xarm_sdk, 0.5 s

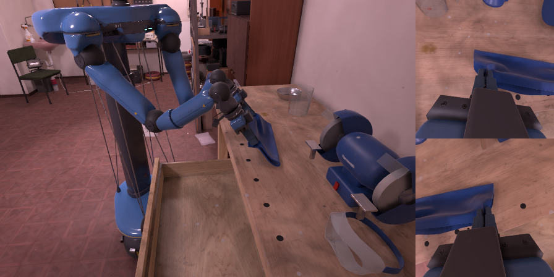R 717 25 249, 48 31 -82, 54 -84 0, 8. L 583 231 249, 59 36 -72, 53 -85 1, 7. Camera 1094 -683 718, -56 66 -50, 77 64 -2
right.set_servo_cartesian([717.0, 25.0, 248.9, -179.8, -35.2, 32.4])
right.set_gripper_position(69)
left.set_servo_cartesian([582.6, 230.7, 248.6, 179.2, -43.9, 32.3])
left.set_gripper_position(67)

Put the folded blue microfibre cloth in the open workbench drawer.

right.set_servo_cartesian([727.7, -13.2, 349.7, -179.9, -34.8, 34.0])
right.set_gripper_position(46)
left.set_servo_cartesian([580.6, 191.9, 349.6, 179.3, -59.0, 33.9])
left.set_gripper_position(48)
